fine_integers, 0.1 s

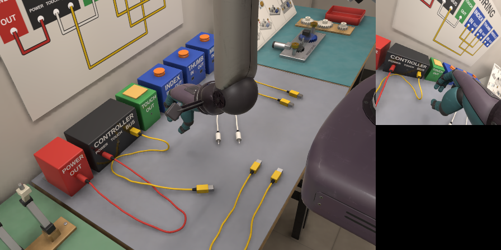R 492 39 898, 32 3 -95, 90 -31 30, 25, tips 15 27 124, 23 67 125, 6 67 125, -10 40 66, -21 39 60. Base. Camera 43 451 1394, 55 -54 -64, -75 -66 -8
49214,3897,89828,23768,17372,4126,2484,1505,2715,12421,2334,6675,12527,634,6723,12532,-981,4004,6605,-2139,3915,5992,0,0,0

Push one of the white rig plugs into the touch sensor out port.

47251,-595,89122,19305,22564,2252,2513,1496,2721,12423,2332,6670,12529,592,6787,12513,-986,3996,6576,-2118,3917,5997,16,6,0
